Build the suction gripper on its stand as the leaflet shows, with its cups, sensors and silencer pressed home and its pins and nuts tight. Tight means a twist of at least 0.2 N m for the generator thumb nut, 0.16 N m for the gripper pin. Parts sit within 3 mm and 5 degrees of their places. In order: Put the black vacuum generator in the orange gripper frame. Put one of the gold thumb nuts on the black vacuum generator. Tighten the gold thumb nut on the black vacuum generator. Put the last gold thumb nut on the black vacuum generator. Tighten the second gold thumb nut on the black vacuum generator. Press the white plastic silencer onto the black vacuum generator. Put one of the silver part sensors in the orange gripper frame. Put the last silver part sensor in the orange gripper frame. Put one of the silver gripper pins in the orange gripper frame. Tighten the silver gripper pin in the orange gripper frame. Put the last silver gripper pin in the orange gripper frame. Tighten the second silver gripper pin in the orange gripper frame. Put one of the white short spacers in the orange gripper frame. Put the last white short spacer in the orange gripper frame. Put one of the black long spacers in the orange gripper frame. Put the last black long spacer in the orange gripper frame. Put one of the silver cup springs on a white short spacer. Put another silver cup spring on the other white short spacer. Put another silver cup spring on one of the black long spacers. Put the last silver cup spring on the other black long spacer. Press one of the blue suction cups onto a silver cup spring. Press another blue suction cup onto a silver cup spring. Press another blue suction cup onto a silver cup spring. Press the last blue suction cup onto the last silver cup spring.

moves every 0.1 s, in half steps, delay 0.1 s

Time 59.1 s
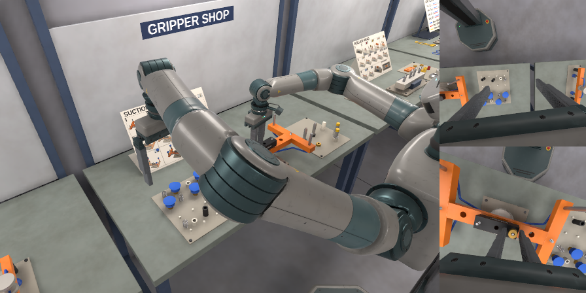C536 R540691507500600500440500420035e623623529 L469631401500600500428500431128e513571327

R504500501500416500500
R502500500500458500500
hold
R502500498500496500465
hold
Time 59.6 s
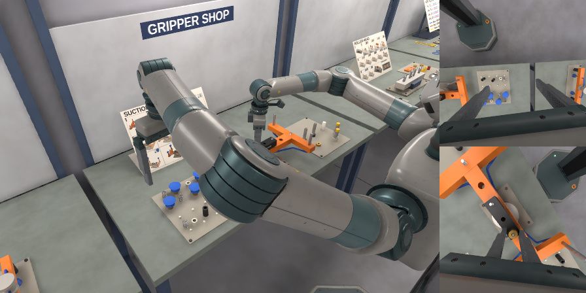C536 R541691507500600500493500400035e623624529 L469631401500600500428500431128e513571327

hold
hold
R502500500500504500500
R502506500500518500500
R502512502500538500500
R504514501500574500500e498498498
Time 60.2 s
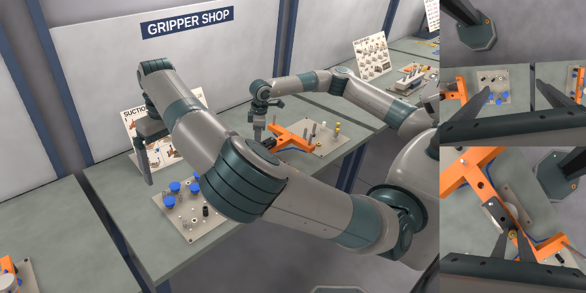C536 R540691507501600500491500400025e623624529 L469631401500600500428500431128e513571327

R504514501500608500500
R504514501500630500500
R504514501500636500500
R502514502500638500500
R504514501500638500500
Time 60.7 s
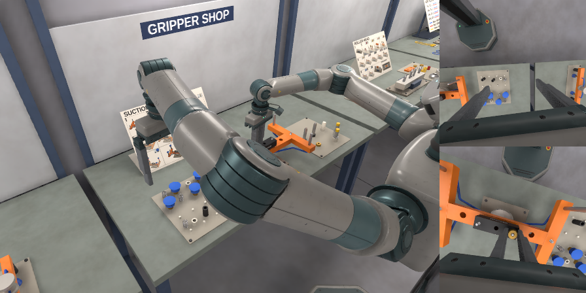C536 R541691507500600500425500434026e623622529 L469631401500600500428500431128e513572328

R504514503500640500500
R502512502500640500500e496494497
R502512500500640500500e496490497
R502512498500638500500e497490495
R504512501500638500500e497492495
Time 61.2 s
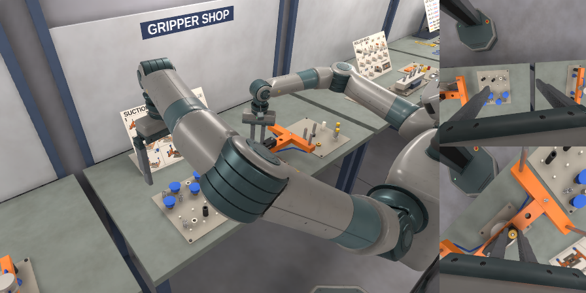C536 R540691507500600500405500531026e623619528 L469631401500600500428500431128e513571328

R504512501500638500500e498494498
R504512501500638500500e498492498
R504512501500638500500e498492498
R504512501500640500500e497492495
R502512500500640500500e497490495
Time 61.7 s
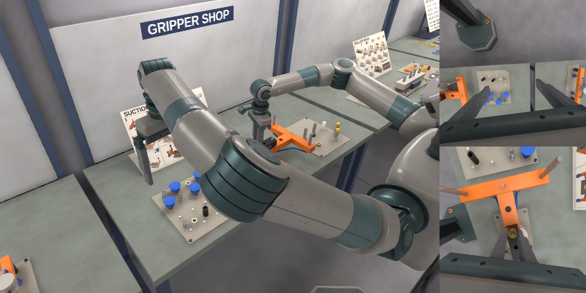C536 R541691507500600500479500598025e623616528 L469631401500600500428500431128e513571328

R500512500500640502500e497488495
R504512501500638500500e495488493
R504512501500638500500e497488493
R504512501500638500500e495488493
R504512501500640500500e495486493
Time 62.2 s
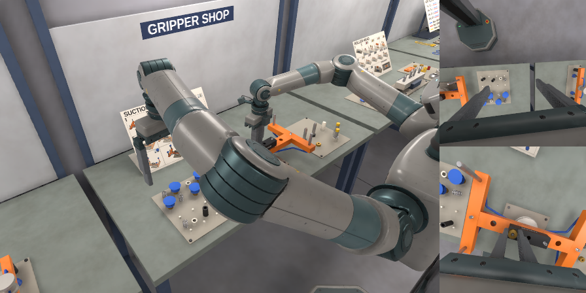C536 R540691507500600500574500568026e623612526 L469631401500600500428500431128e513571328

R504514501500640500500e494486491
R504512501500640500500e492484490
R504512501500638500500e494484491
R504512499500638500500e490482488
R504514499500630500500e492484486
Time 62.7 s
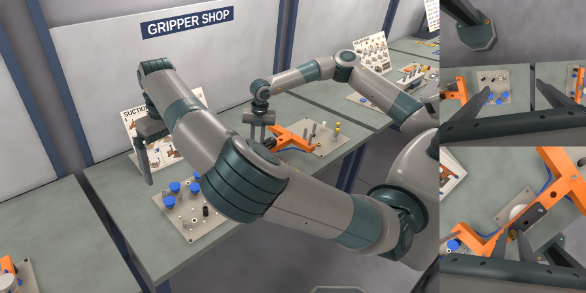C536 R541691507500600500595500470026e622606524 L469631401500600500428500431128e513571328

R502514498500592500500e492492490
R502514500500550500500
hold
R502514498500506500500
hold
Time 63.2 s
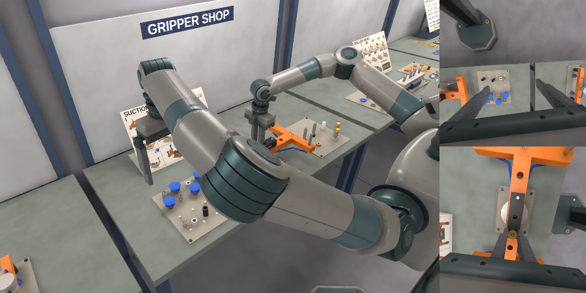C536 R541691507500600500561500421025e622603523 L469630401500600500428500431128e513571328

hold
R502506498
R502500498500502500515
R502498498500502500510
R505492497500498500497
R504474499500484500500
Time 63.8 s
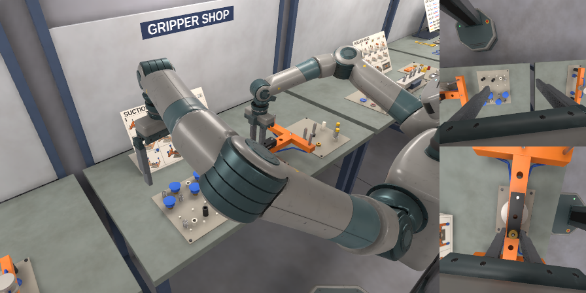C536 R541691507501600500560500420035e622603523 L469631401500600500428500431128e513571328

R509452504500470500500
R535442520500460502500
R567448536500456502500
R594468551500454500504
R609490560500454500500
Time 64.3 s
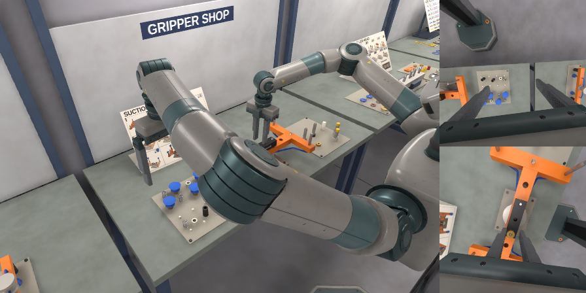C536 R545682510500600500576500435036e629599525 L469631400500600500428500431128e513571327

R615510563500454500500
R615520561500454500500
R617522562500454498500
R619522560500454498500e611524536
R617526560500454498500e610526530
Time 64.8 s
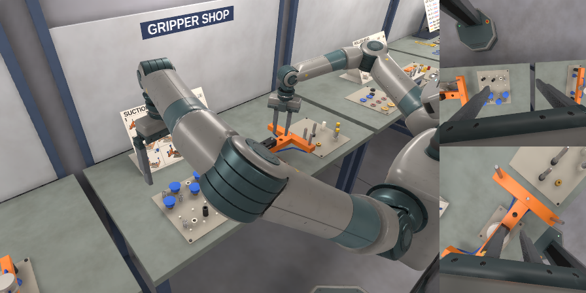C536 R572684525499600500595501470040e659603538 L469631401500600500428500431128e513571327

R613530559500454500500e607530525
R611532562500456498500
R612532565500456498500
R613536561500454498500
R612540557500454500500
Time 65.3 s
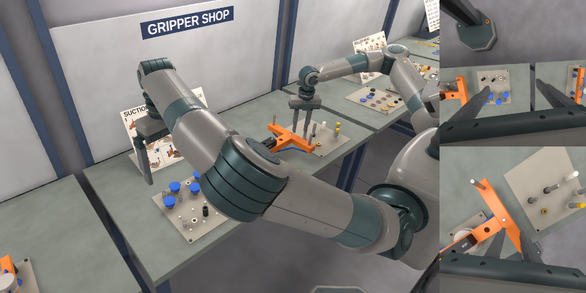C536 R598691539500600500600500505040e685611543 L469631401500600500428500431128e513571327

R608548554500454500500
R602556553500454500500e588542495
R587560546500454498500
R571558535500454498500
R547550521500454500500
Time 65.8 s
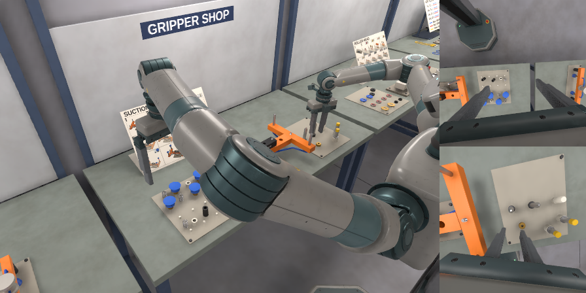C536 R618701549499600500593501537040e702618542 L469630401500600500428500431128e512571327

R526540513502458500500
R511522504502470500500
hold
hold
R500498498
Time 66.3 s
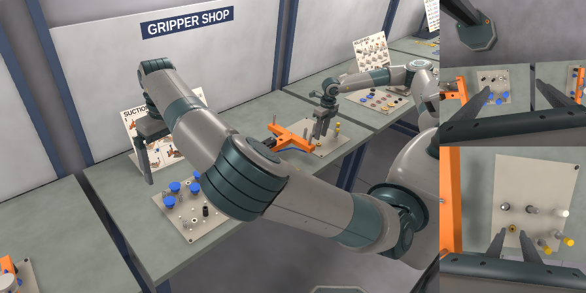C536 R624709553500600500580500560040e707623541 L469631401500600500428500431128e512571327

hold
hold
hold
R500498498
R498498498
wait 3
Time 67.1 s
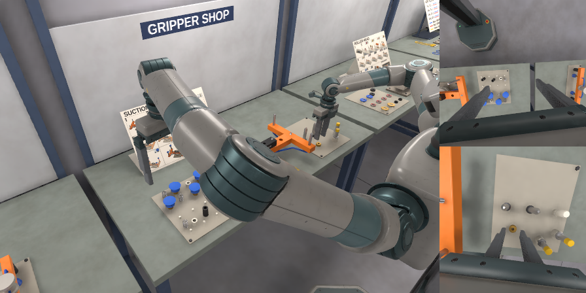C536 R624709552500600500580500560040e707623541 L469631401500600500428500431128e512571327

R505512497
R507528495
R507546497
R504554499
R502548500
R500536498
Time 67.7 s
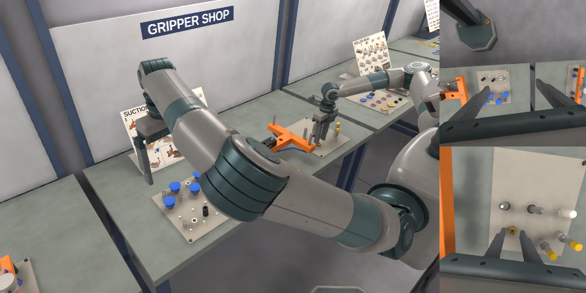C536 R625716552500600500580500560040e706626542 L469631401500600500428500431128e512571327

R500518498
hold
hold
hold
R502498500500500500460
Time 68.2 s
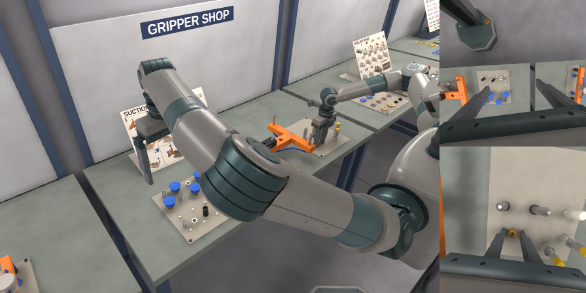C536 R625721552500600500580500560040e705628542 L469631401500600500428500431128e512571327

hold
hold
hold
R501494496
R501488496e496490499
R501476496500492500500e496486499
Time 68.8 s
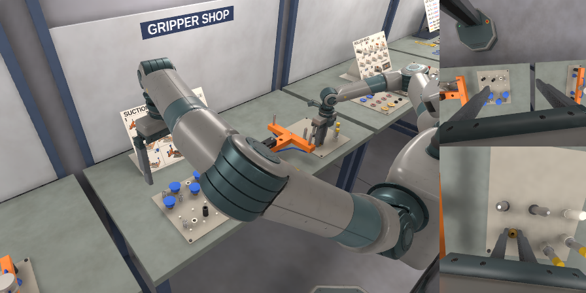C536 R625721552500600500580500560025e705628542 L469631401500600500428500431128e512571327

R500468498500478500500e500484498
R496454497500464500500
R491444496500458500500
R479436492500456500500
R468434484500456500500
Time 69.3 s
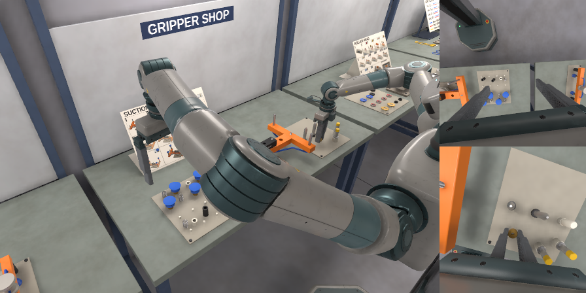C536 R623711552500600500562500578025e706623542 L469631401500600500428500431128e513571328

R457438478500456500500
R448442474500456500500
R440448471498456500500
R437454468500456500500e434468506
R435458464500456500500
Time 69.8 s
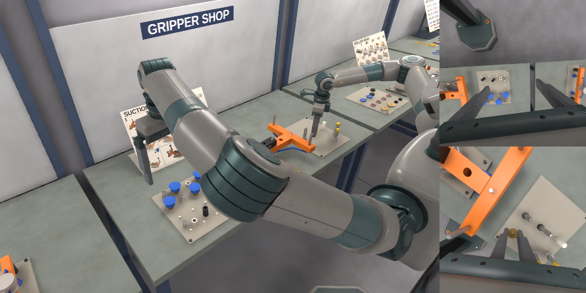C536 R612700547500600500535500594025e698619543 L469631401500600500428500431128e513571328

R434460462500456500500
R432466461500456500500
R427470465500458502500
R424474468500458502500
R426472471500456502500
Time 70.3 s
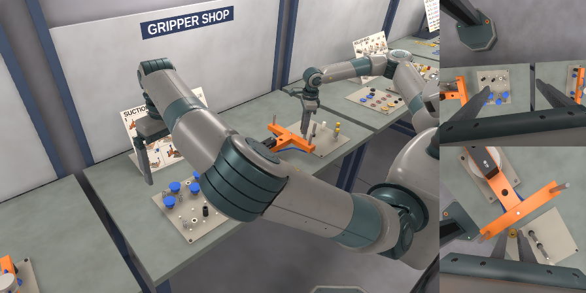C536 R595691539500600500499500600025e680613543 L469631401500600500428500431128e512571327

R428472471500456500500e421484490
R431474467500456500500e423484488
R431478463500456500500e423488486
R429480463500456502500e423492486
R429482463500456502500
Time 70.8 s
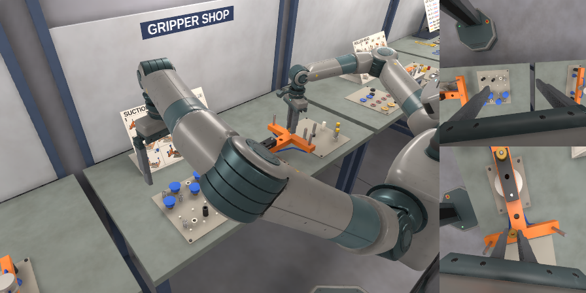C536 R580687532500600500468500595025e666610542 L469631401500600500428500431128e513571327

R429482463500456502500
R433486466502456500500
R439490469502456500500
R448496472500456502500
R459500478500456502500
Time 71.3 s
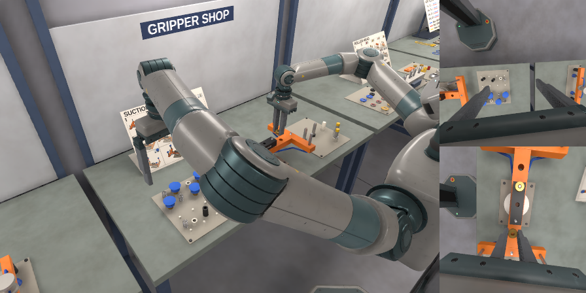C536 R563684524500600500435500576025e648609537 L469631401500600500428500431128e513572327

R472506485500458502500
R484508489500456500500
R493508495500464500500
hold
hold
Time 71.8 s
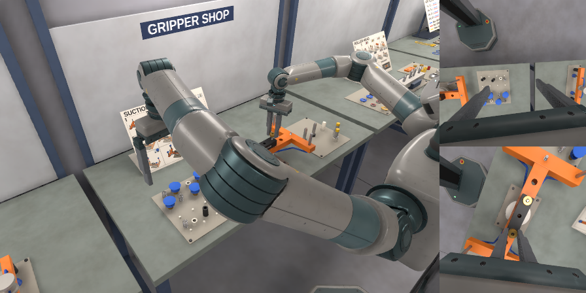C536 R559686522500600500417500556025e643612536 L469631401500600500428500431128e513572327

R502498498
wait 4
R506498501
hold
hold
hold
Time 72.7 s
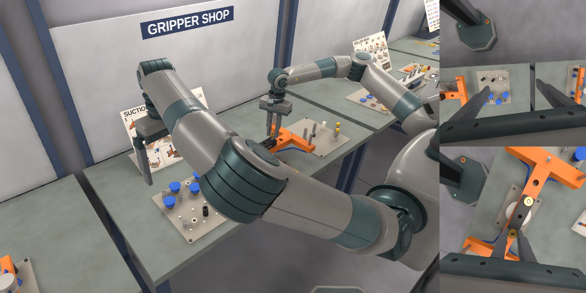C536 R559686522500600500416500555025e643612536 L469631401500600500428500431128e513572327

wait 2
R504500501
R504504501
R502510500
R502516500
R500518500
R502514500
